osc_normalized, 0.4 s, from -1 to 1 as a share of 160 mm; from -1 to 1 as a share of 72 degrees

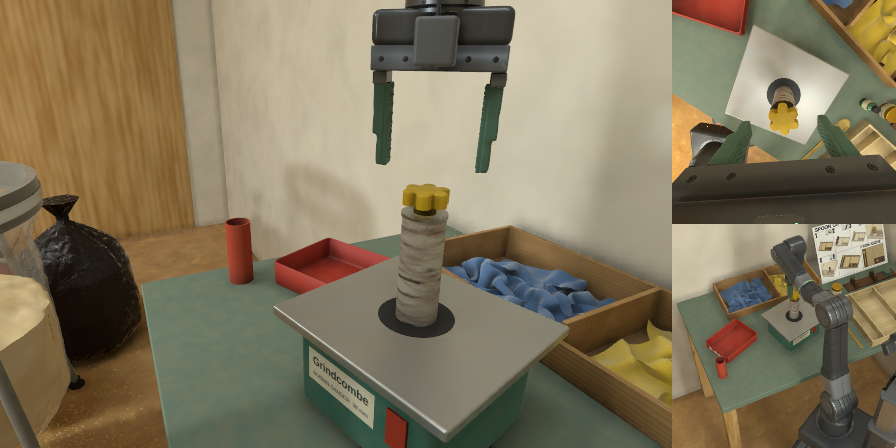R 464 -246 296, 0 0 -100, 28 -96 0, 80. Camera 84 -404 377, 77 54 -35, 58 -82 1

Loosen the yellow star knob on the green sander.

[-0.006, 0.001, -0.093, 0.000, 0.000, 0.000, -0.02]
